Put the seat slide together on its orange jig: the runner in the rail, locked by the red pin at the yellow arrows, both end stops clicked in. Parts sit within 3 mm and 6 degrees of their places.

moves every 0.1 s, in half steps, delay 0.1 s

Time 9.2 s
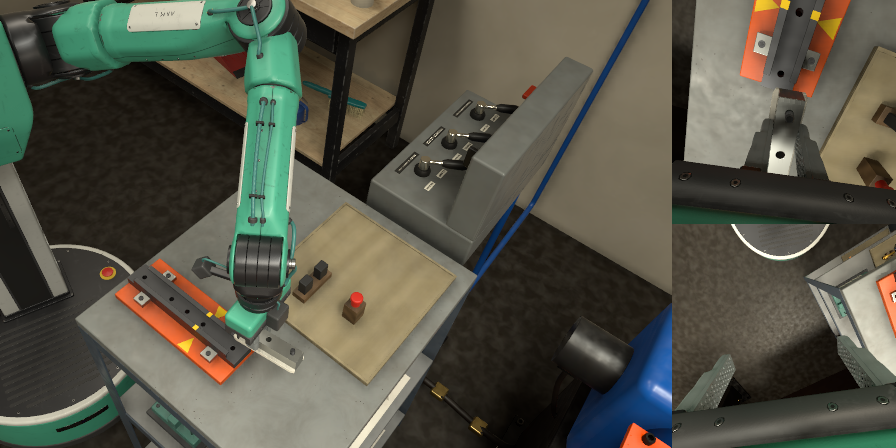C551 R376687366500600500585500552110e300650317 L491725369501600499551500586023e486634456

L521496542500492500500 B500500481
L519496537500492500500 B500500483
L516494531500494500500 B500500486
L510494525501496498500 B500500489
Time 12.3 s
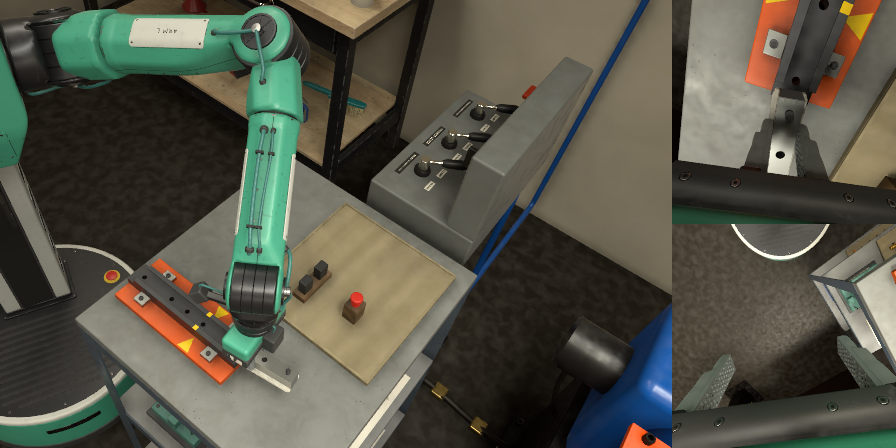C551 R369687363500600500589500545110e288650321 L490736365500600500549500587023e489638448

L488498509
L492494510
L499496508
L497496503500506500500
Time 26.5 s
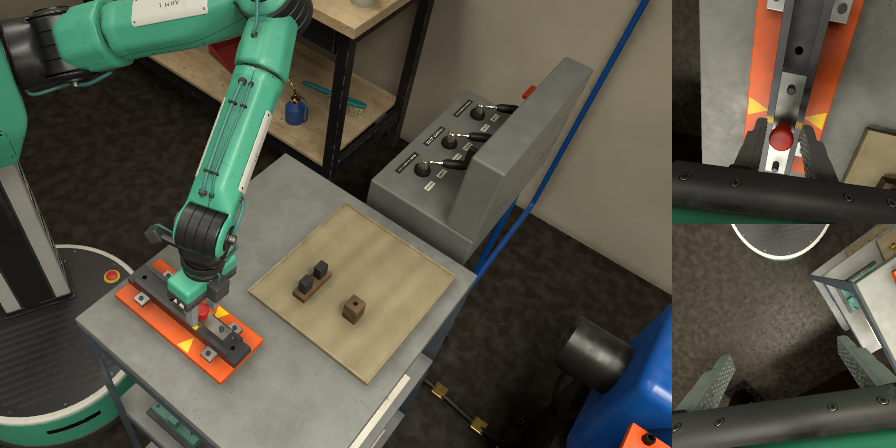C551 R369686363500600500589500545110e288650321 L465733384493599493561510579036e488628464

L496472499
L501464503
L522466515501500498500
L547474530503500497500
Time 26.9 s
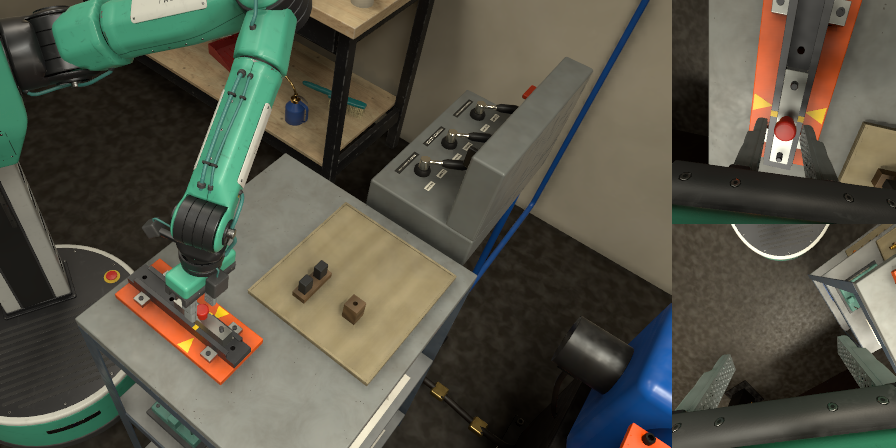C551 R369687363500600500589500545110e288650321 L466728383493599493561510579036e488627466

L568484540503500497500
L580492544503500497500
L582498549504500495500
L580498549507500494500
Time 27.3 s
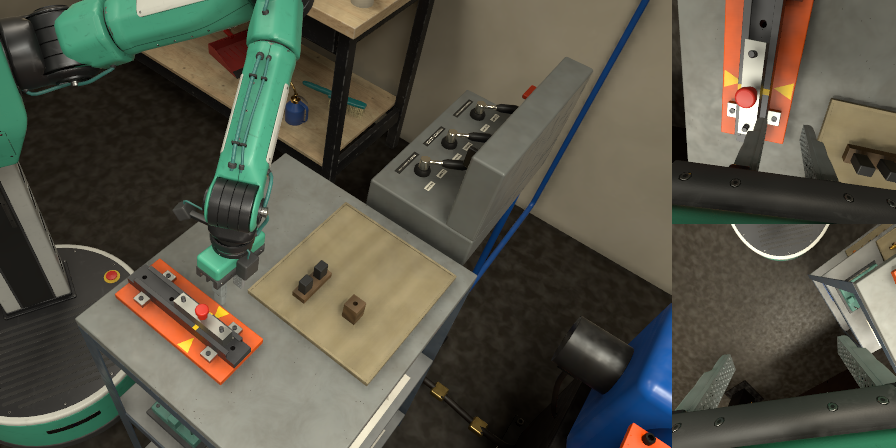C551 R369686363500600500589500545110e288650321 L479724391495600494561508579036e490629478

L579498546507500494500
L580500544504500495500
L574500542504500495500
L565500539504500495500
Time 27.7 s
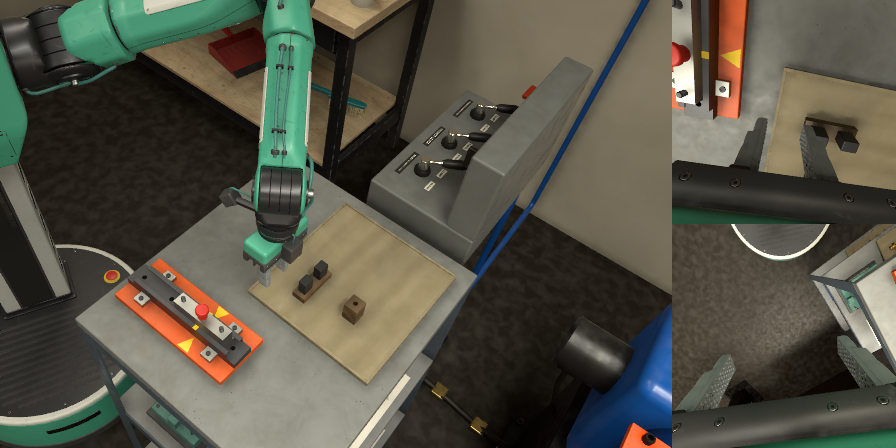C551 R369687363500600500589500545110e288650321 L497725401498600498561503579036e491634489

L546500525e502516511
L525498513e503510503
L509496505e501502496
L501496503501500498500e501498492
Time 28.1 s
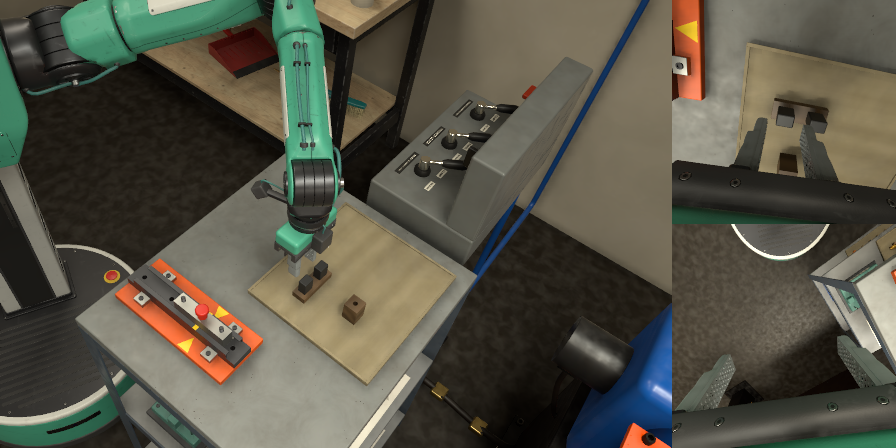C551 R369686363500600500589500545110e288651321 L508725407500600499561501579036e491638494

hold
hold
L500512500
L503528497
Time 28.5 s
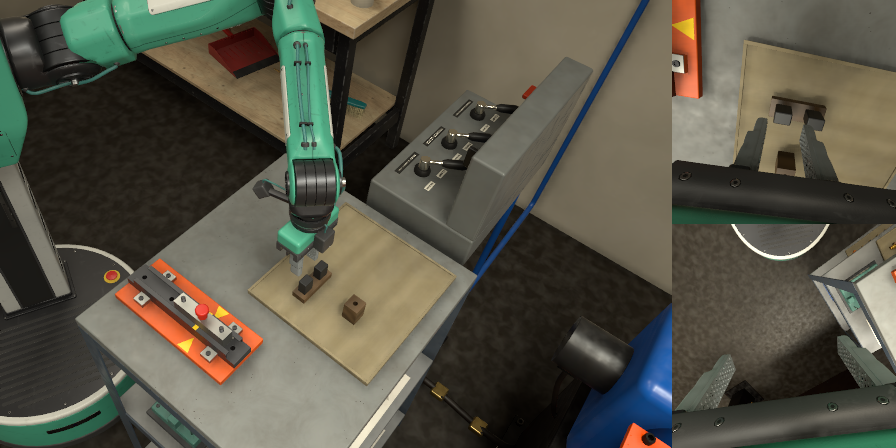C551 R369687363500600500589500545110e288650321 L509725407500600500561500579036e491638494

L504546495500502500500
L501554496
L500546500
L500528500
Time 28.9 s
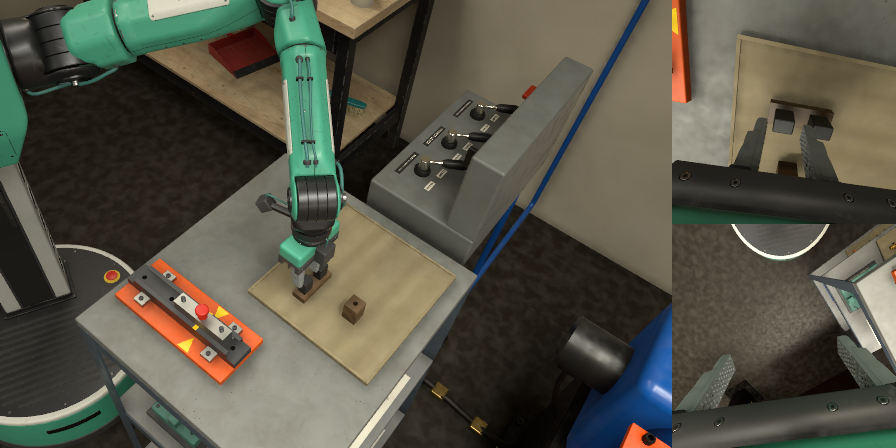C551 R369687363500600500589500545110e288650321 L510735406500600500562500579036e492639489

L498510499
hold
hold
L497498501500500500464
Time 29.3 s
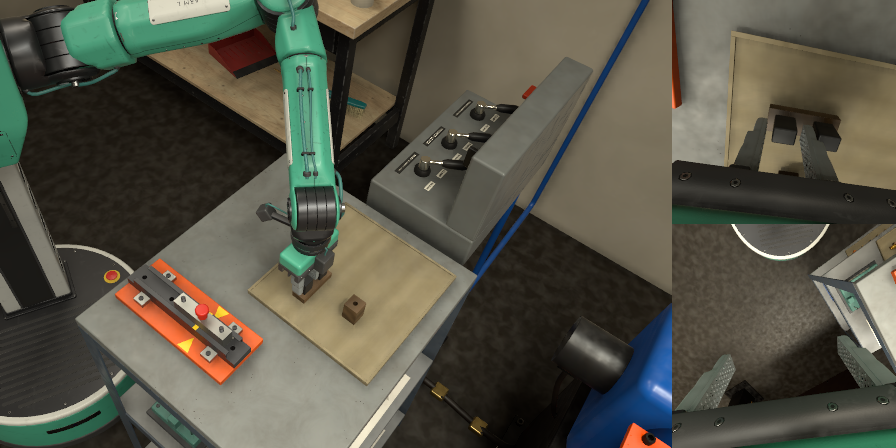C551 R369686363500600500589500545110e288650321 L510739406500600500562500579036e493640487

hold
hold
L497496501
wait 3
L497478501
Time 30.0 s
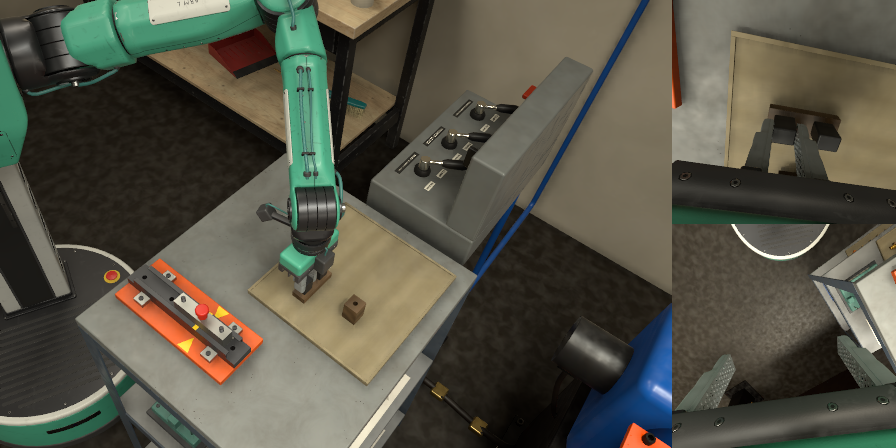C551 R369686363500600500589500545110e288650321 L510739406500600500562500579022e493640487

L496456501
L492430497
L487416489
L470430461
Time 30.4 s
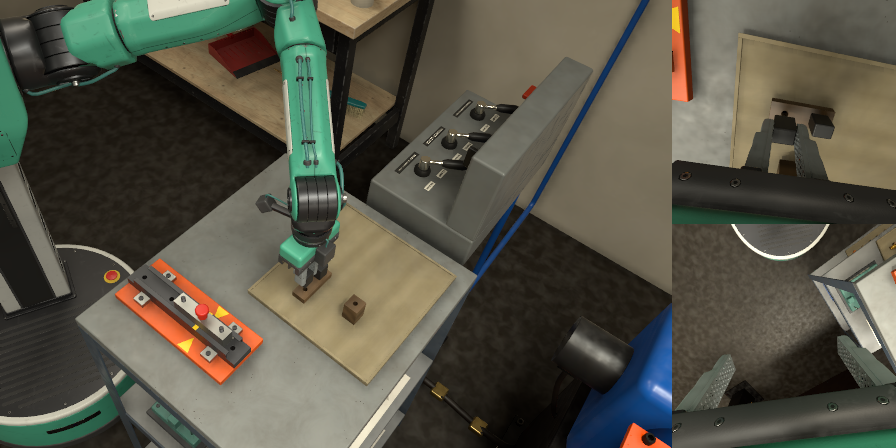C551 R369687363500600500589500545110e288650321 L510730406500600500562500579022e492638490

L450456433
L436478419
L430490417500498500500
L430494417
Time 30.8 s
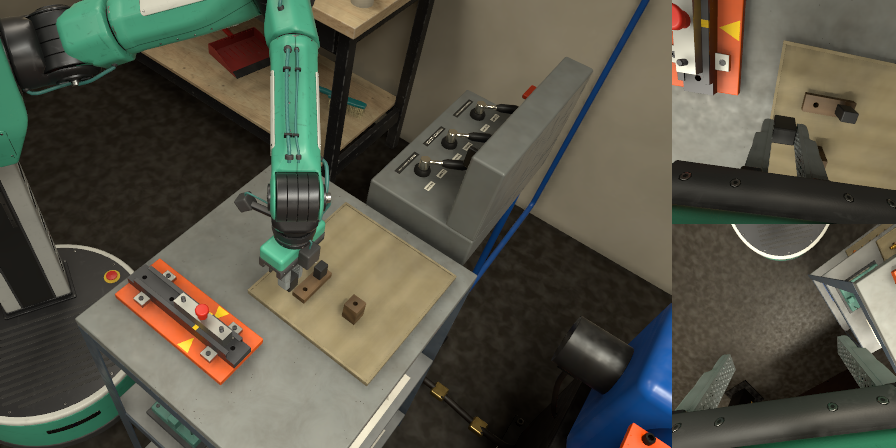C551 R369687363500600500589500545110e288651321 L501720393500600501562499579022e490629479

L435498416
L441512423
L449526436
L469530463
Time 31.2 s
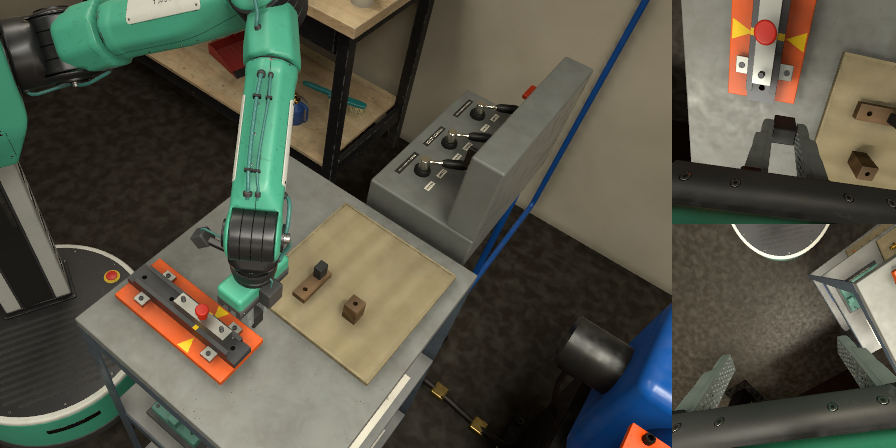C551 R369686363500600500589500545110e288650321 L487721375500600501561499579022e486625458

L490526488
L498514499
L499504504
hold
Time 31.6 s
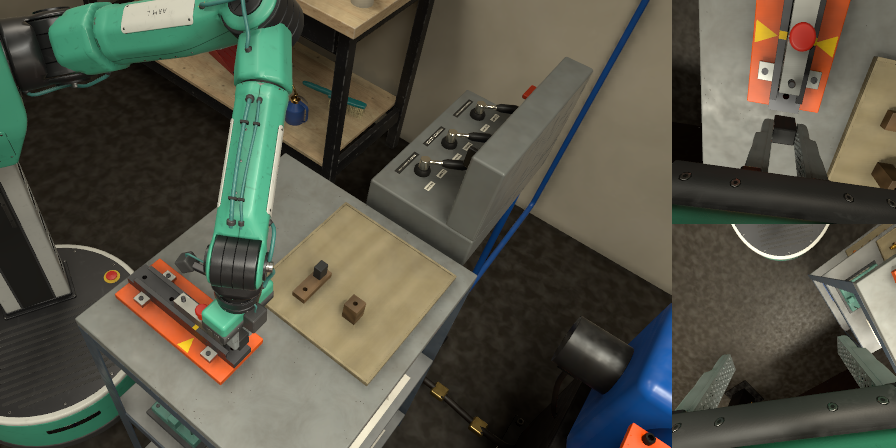C551 R369687363500600500589500545110e288650321 L483726369500600500561500579022e485626451

hold
L489510507
L482522515
L482528515
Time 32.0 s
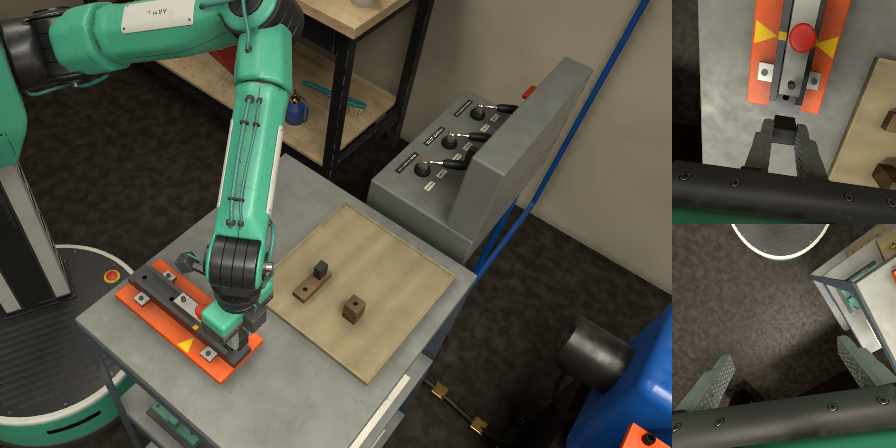C551 R369687363500600500589500545110e288650321 L483728370500600500561500579022e485626451

L485526512
L489518507
L495508502
L496502501
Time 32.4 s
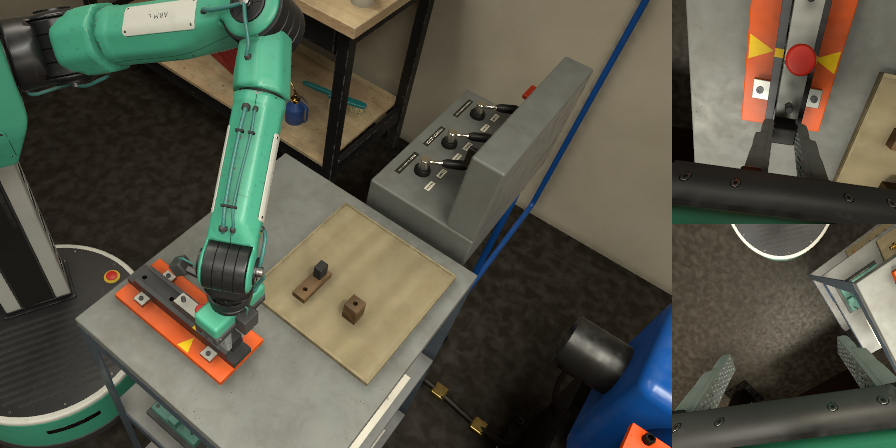C551 R369687363500600500589500545110e288650321 L480734372500600500561500579022e485628451

hold
L494500498
hold
L497500501
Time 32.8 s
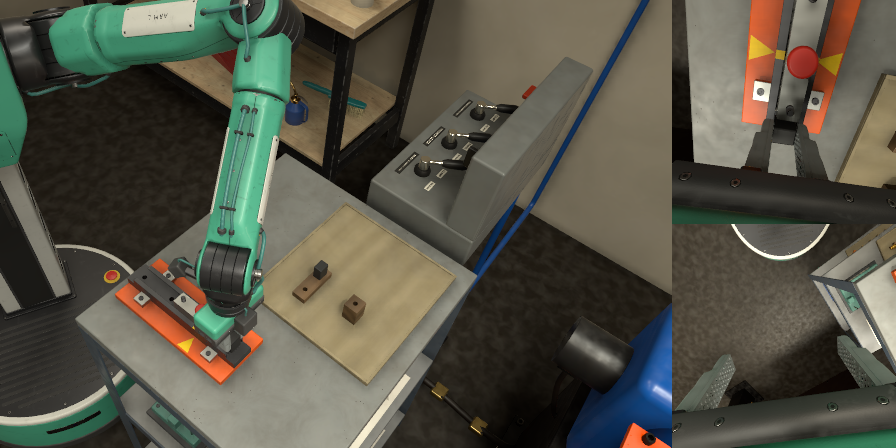C551 R369686363500600500589500545110e288650321 L480734372500600500561500579022e485628450

L499504502
hold
hold
hold
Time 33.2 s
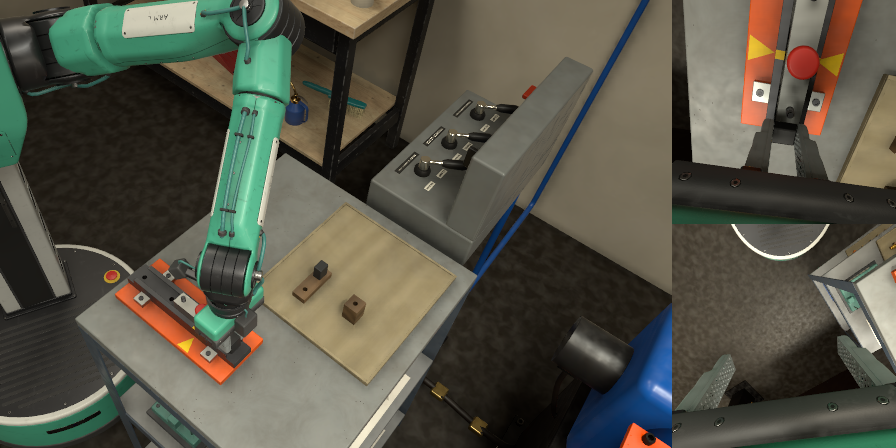C551 R369687363500600500589500545110e288650321 L480735372500600500561500579022e485628450

L497504503
L497510503
L497512501
L496510499
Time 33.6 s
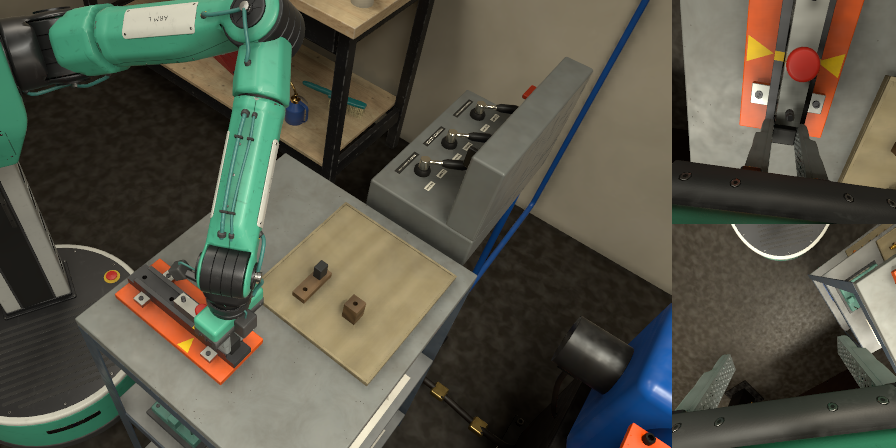C551 R369686363500600500589500545110e288650321 L480737372500600500561500579022e486629450

hold
hold
L497510501
hold
hold
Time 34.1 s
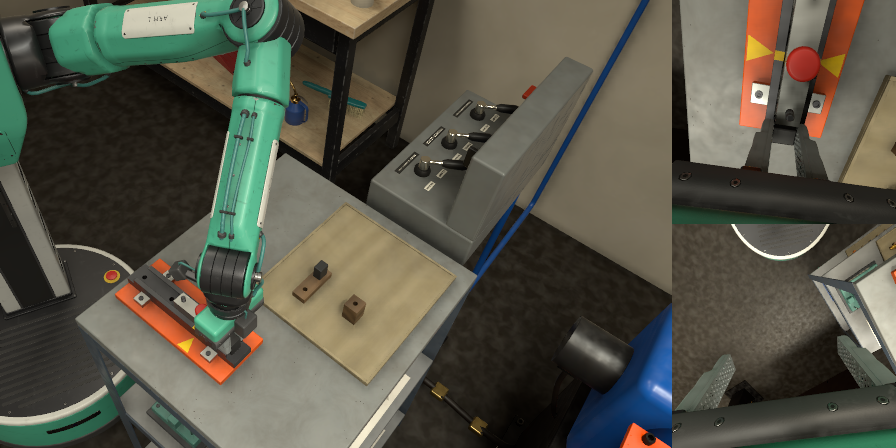C551 R369686363500600500589500545110e288651321 L480737372500600500561500579022e486629449

L498504499
L498498499
hold
hold
L496496499
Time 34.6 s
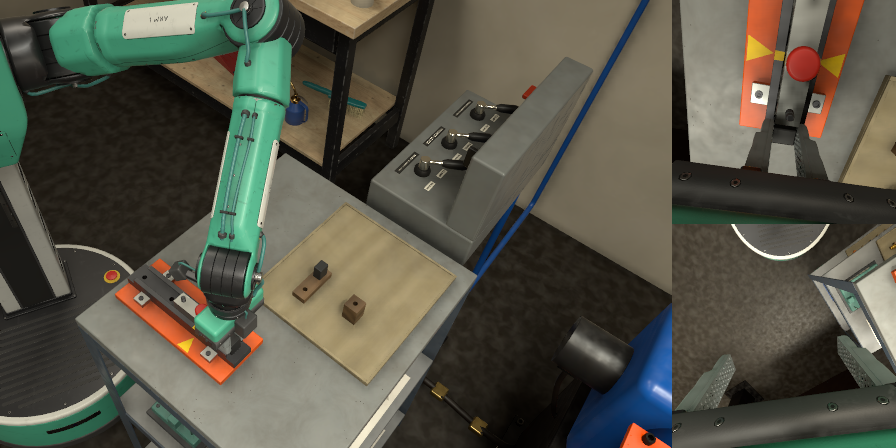C551 R369687363500600500589500545110e288651321 L480737372500600500561500579022e486629449

hold
L496498499
L496500499
L496504499
L496506501
L496506501500500500515
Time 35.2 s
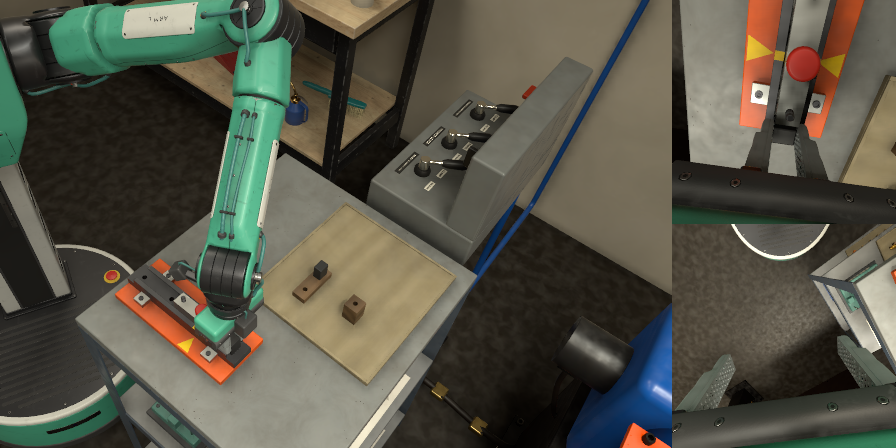C551 R369686363500600500589500545110e288650321 L480737372500600500561500579022e486629449

L496506501500500500512
hold
hold
L497492501
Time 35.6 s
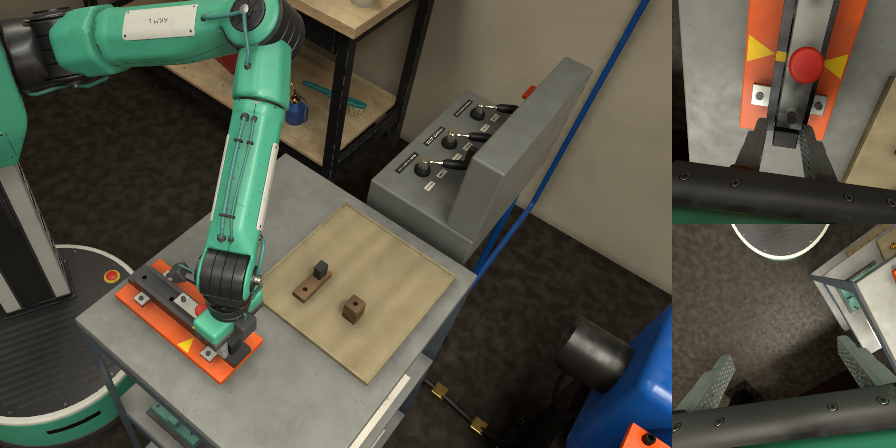C551 R369687362500600500589500545110e288650321 L479738372500600500561500579034e486629449

L499476502
L502458505
L517444523
L534442542
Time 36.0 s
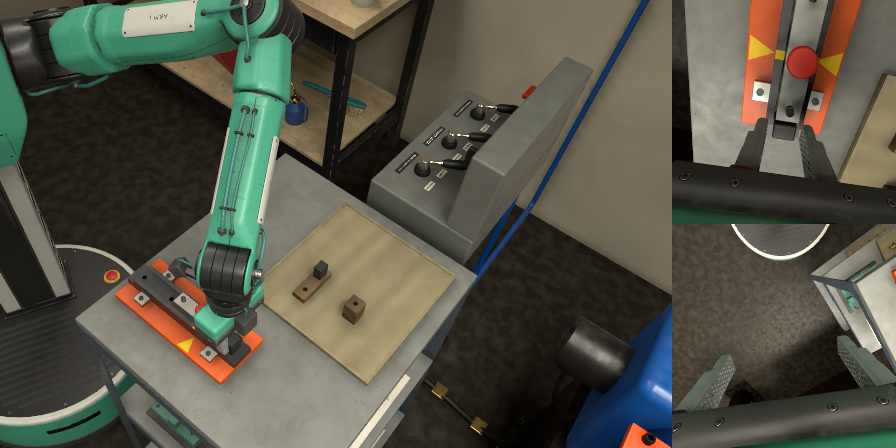C551 R369686363500600500589500545110e288650321 L480733372500600500561500579034e485628451

L553462564
L568486580
L575500585
L573504584
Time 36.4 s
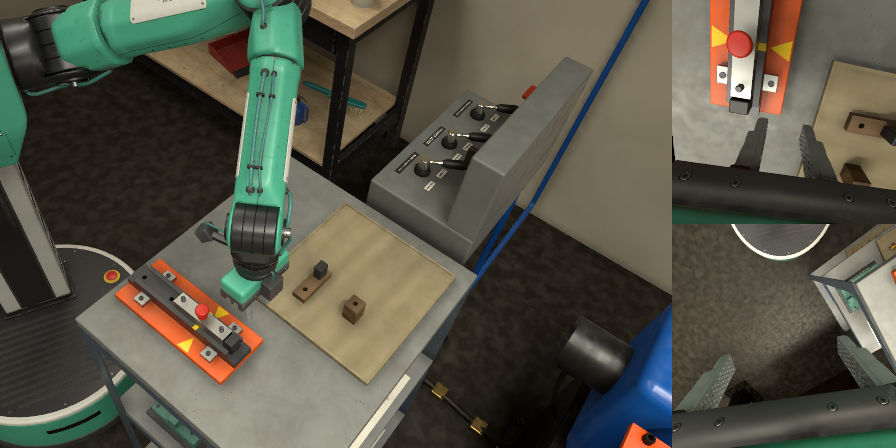C551 R369686363500600500589500545110e288650321 L491725386500600500561500579034e488627469

L570500583e512538583
L566496582e508540582
L565496579e502540575
L559498573e500538564
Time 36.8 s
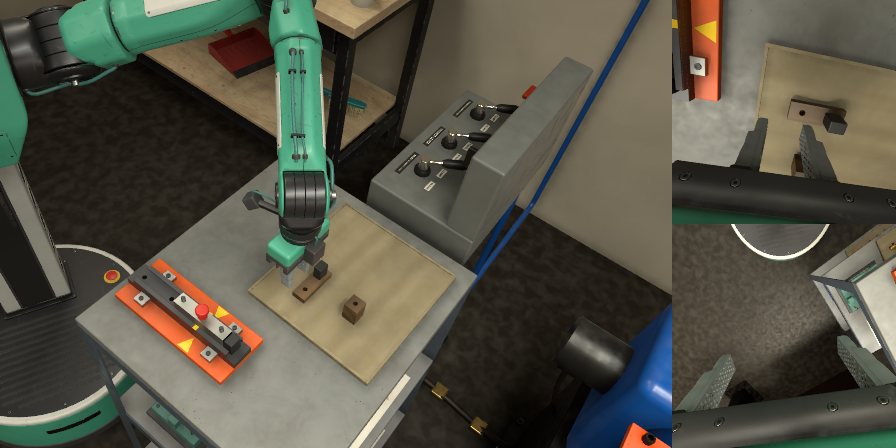C551 R369686363500600500589500545110e288650321 L507726404500600500561501579034e491636489

L543498552e499530542
L523498530
L510498514
hold
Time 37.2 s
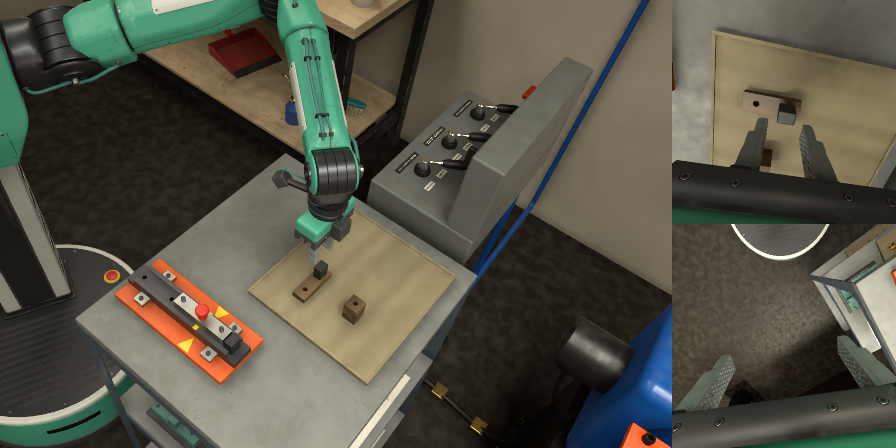C551 R369687363500600500589500545110e288651321 L517726415500600500561501579034e491643501

hold
hold
L497510501
L499526502
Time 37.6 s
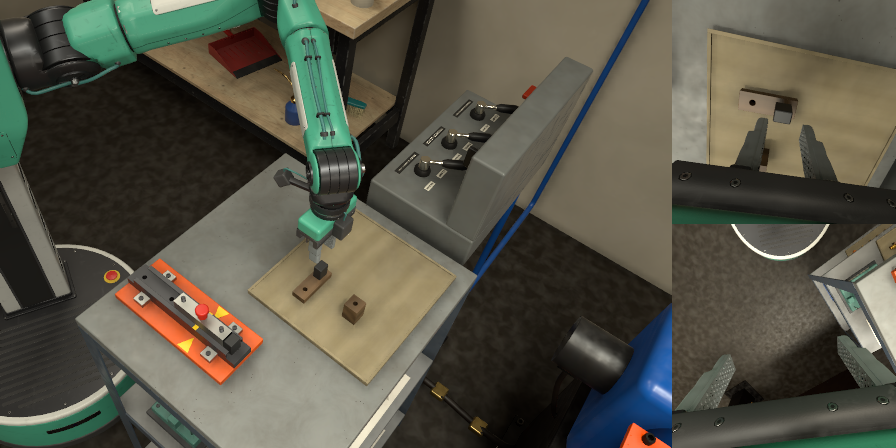C551 R369686363500600500589500545110e288651321 L517726416500600500561500579034e491643501

L502542501500502500500
L503552499
L498544499
L496526501
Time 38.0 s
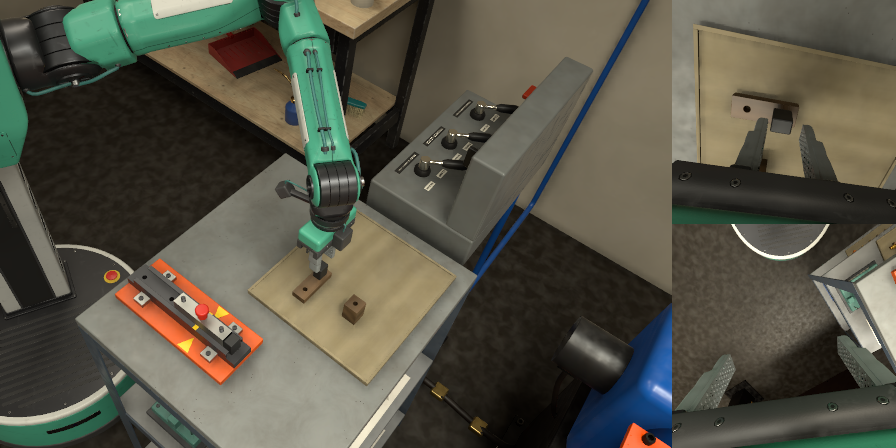C551 R369686363500600500589500545110e288651321 L518735416500600500562500579034e492644498

L496510501
hold
hold
L497496501500500500465
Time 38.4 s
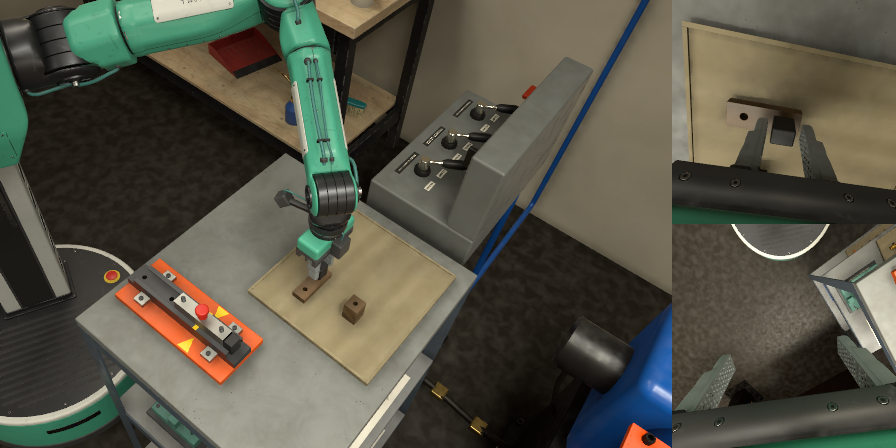C551 R369686363500600500589500545110e288651321 L518739415500600500562500579034e492644496

hold
hold
hold
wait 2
L497478503
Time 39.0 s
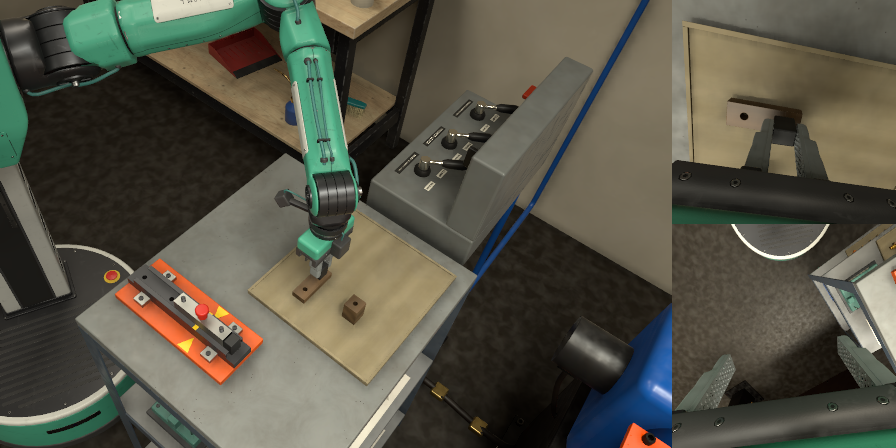C551 R369686363500600500589500545110e288651321 L518739415500600500562500579023e492644496

L492458504
L474444501
L453442500
L427462495501500498500
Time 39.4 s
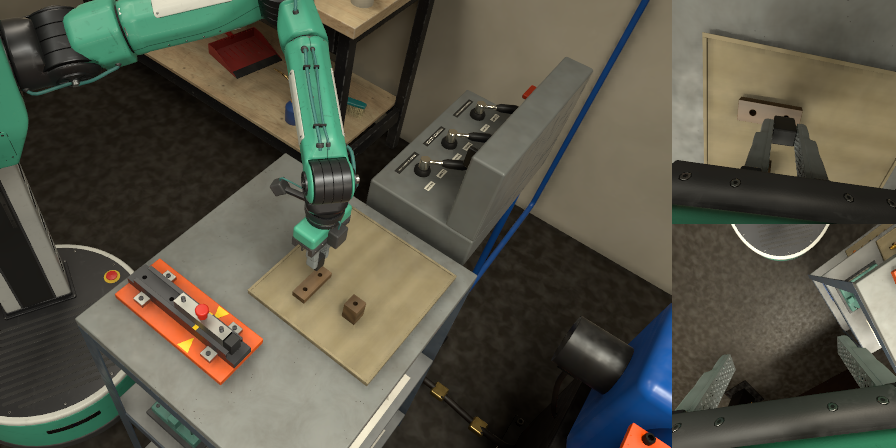C551 R369686363500600500589500545110e288651321 L514730415500600500562500579023e491644500

L405488493
L396498494
L396496494
L394494493
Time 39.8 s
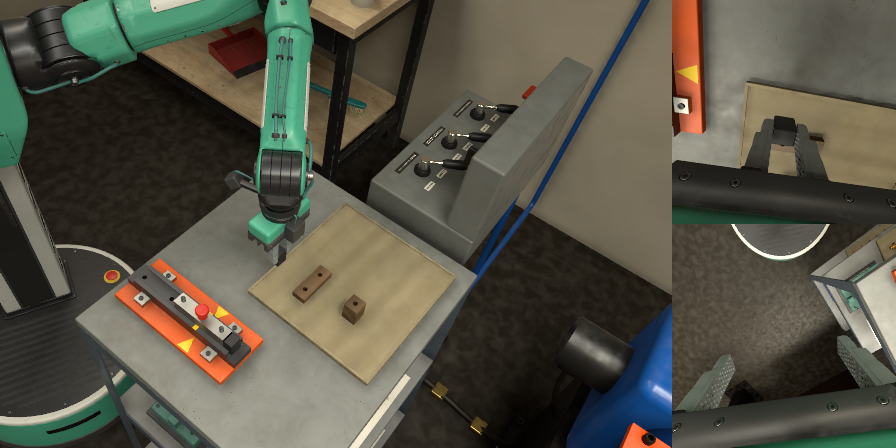C551 R369687363500600500589500545110e288651321 L494727414501600500562499579023e490641501

L393494491499498502500
L395494489e499472461
L399496491e500470453
L399498491e497464444
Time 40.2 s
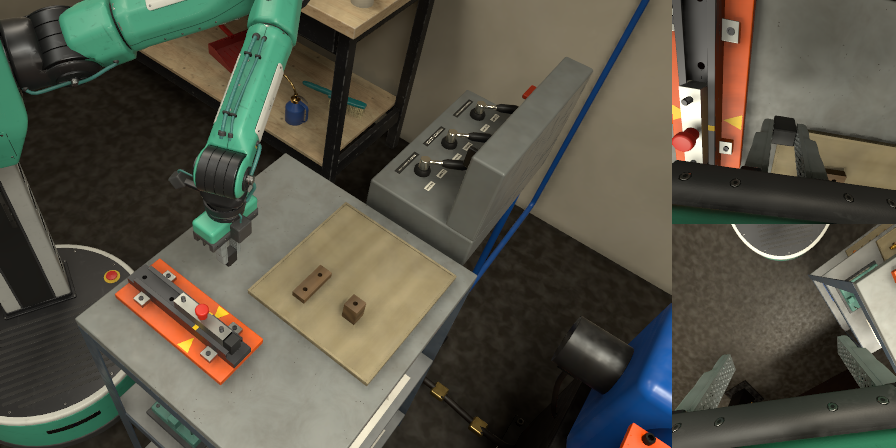C551 R369687363500600500589500545110e288651321 L472727411501600500561499579023e490635496

L396496492
L395496491
L398496488
L407500487
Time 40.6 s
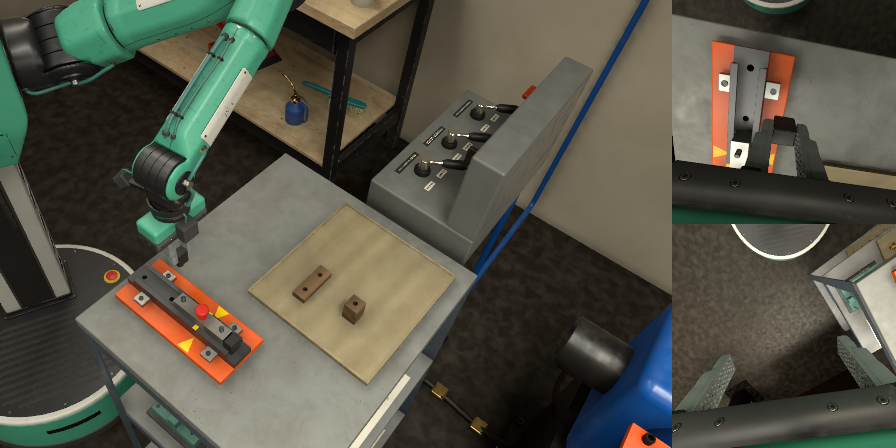C551 R369687363500600500589500545110e288651321 L450726409501600500561499579023e488626482

L421504490
L444510495
L469514497
L488508498
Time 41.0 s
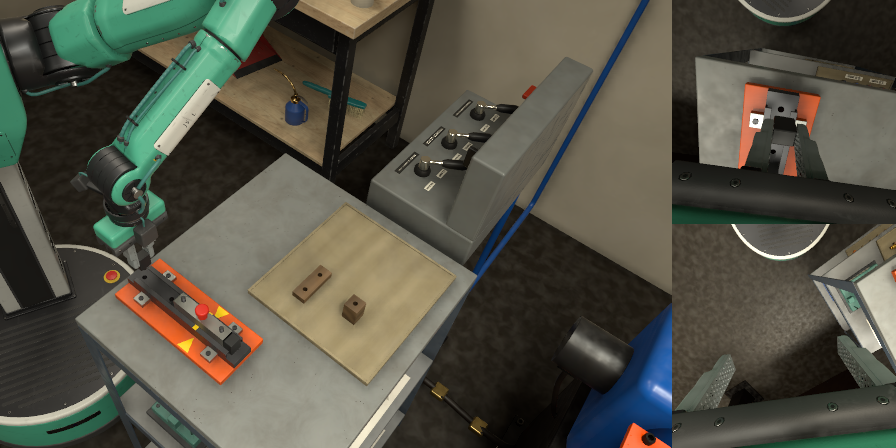C551 R369687363500600500589500545110e288651321 L435728407501600500561499579023e484619466

hold
hold
hold
hold
L497500501
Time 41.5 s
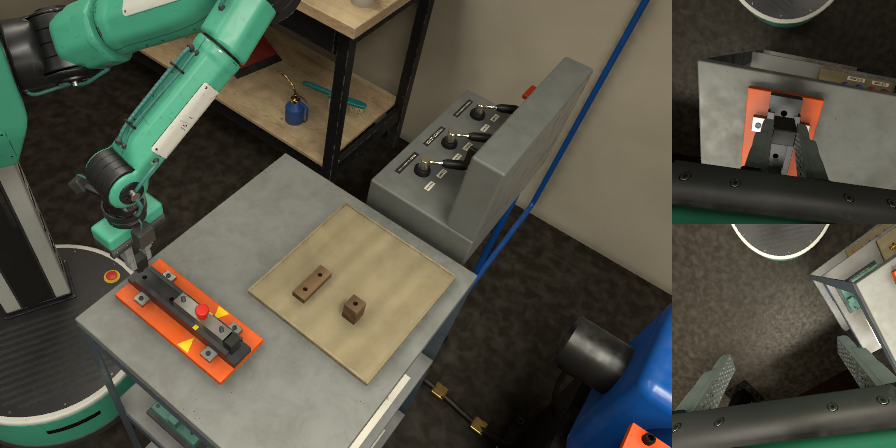C551 R369686363500600500589500545110e288651321 L435729407500600500561500579023e484620464

L497504501
L499512502
L501516503
L499518502
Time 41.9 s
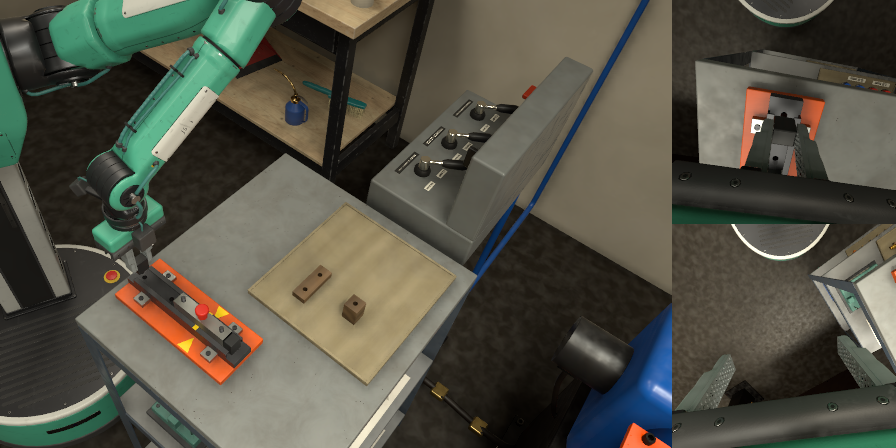C551 R369686363500600500589500545110e288651321 L435731407500600500561500579023e484620463

L499516502
L499510502
L497504501
L496500499
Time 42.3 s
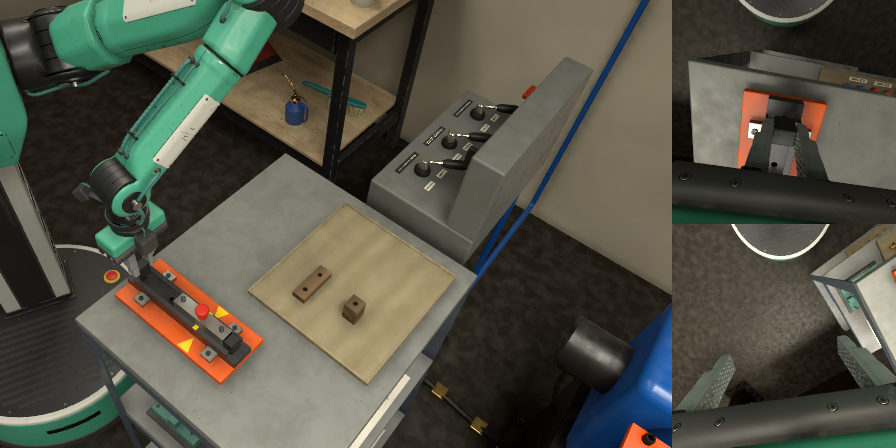C551 R369687363500600500589500545110e288651321 L435734407500600500561500579023e485622461

L494498498
L492498497
L492500497
L496504501
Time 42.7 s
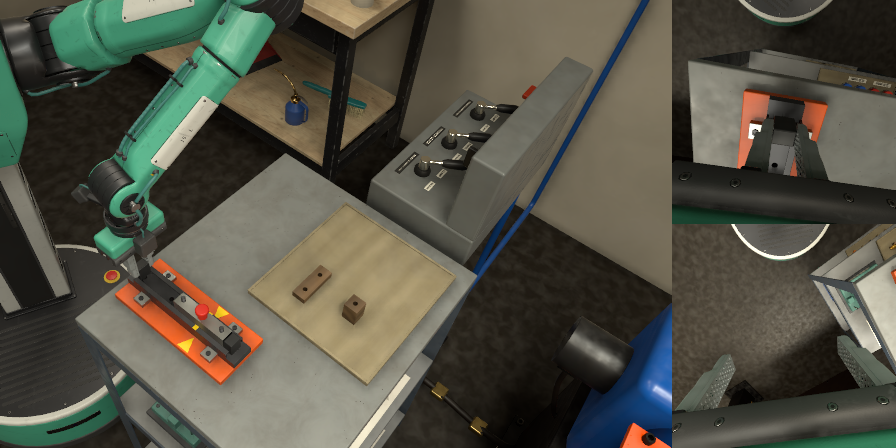C551 R369686363500600500589500545110e288651321 L435734407501600501561499579022e484621459

L496504501497500501500
hold
L496500501
Le506510502
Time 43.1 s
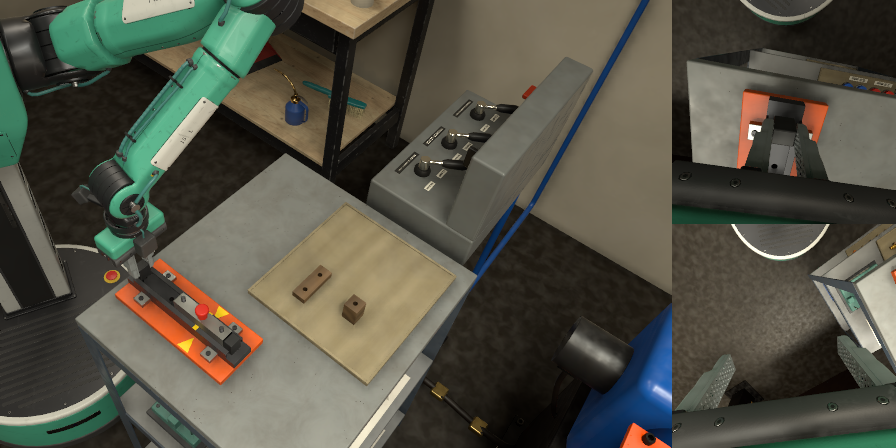C551 R369687363500600500589500545110e288651321 L435735407501600500561499579022e484622459

hold
hold
L496506501
L496512501
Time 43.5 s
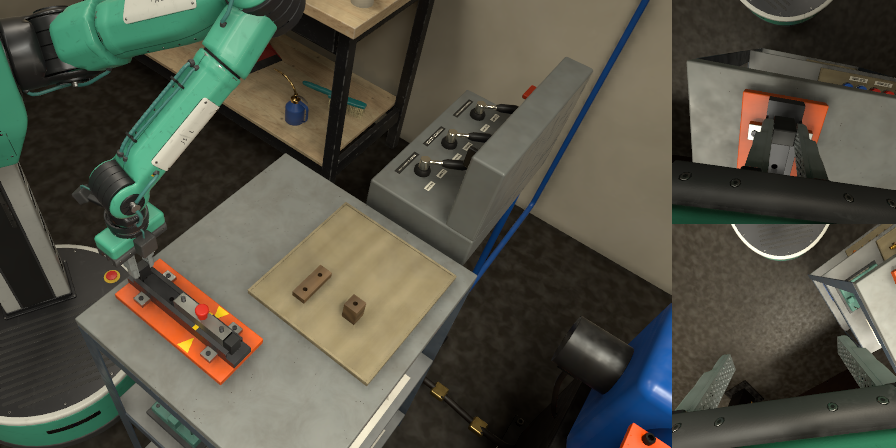C551 R369686363500600500589500545110e288650321 L435735407501600500561499579022e485623459

L496514501
L496510501
L496508501
hold
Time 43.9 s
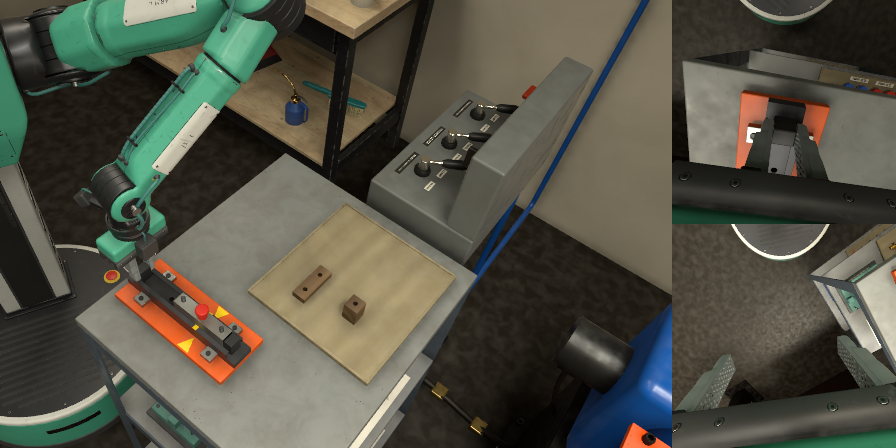C551 R369686363500600500589500545110e288650321 L435737407501600500561499579022e485624458

hold
hold
L494500500
L494494500
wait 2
